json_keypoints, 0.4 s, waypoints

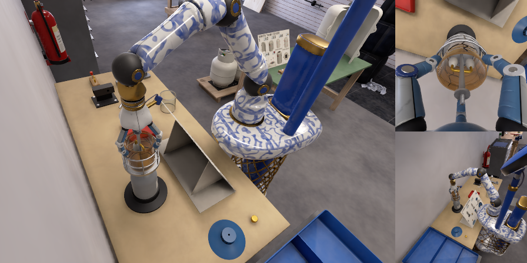R 558 97 322, 0 0 -100, 0 100 0, 87, tips 0 -50 146, 45 26 146, -45 26 146. Base. Camera 616 558 839, -35 -61 -71, -91 40 10
{"arm": {"points": [557.8, 97.4, 442.3, 557.5, 44.2, 322.2, 558.0, 150.7, 322.3], "thumb": [0.0, -49.7, 146.4], "index": [45.0, 26.1, 146.5], "middle": [-45.1, 25.8, 146.5]}, "base": [0.0, 0.0, 0.000]}

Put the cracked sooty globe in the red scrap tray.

{"arm": {"points": [558.1, 98.4, 448.6, 557.9, 52.7, 328.6, 558.3, 144.3, 328.6], "thumb": [0.0, -38.7, 145.0], "index": [29.0, 16.7, 144.7], "middle": [-30.0, 16.6, 144.8]}, "base": [0.2, 0.3, 0.000]}
